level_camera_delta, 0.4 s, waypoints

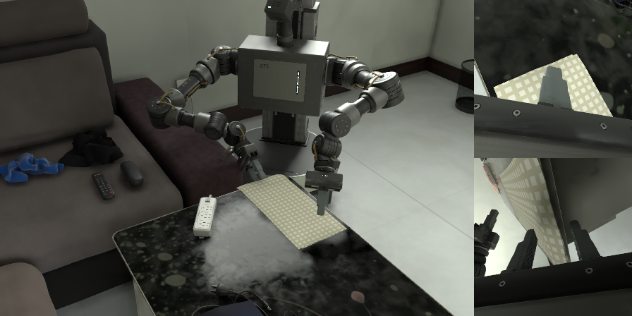R 84 1025 1484, 44 47 -76, -23 88 41, 49. L 259 950 1205, -13 64 -75, -99 -7 12, 0. Camera 1026, 0 53 85, 100 0 0

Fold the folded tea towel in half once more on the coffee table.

R500500500500500500460 L500500500500500500501
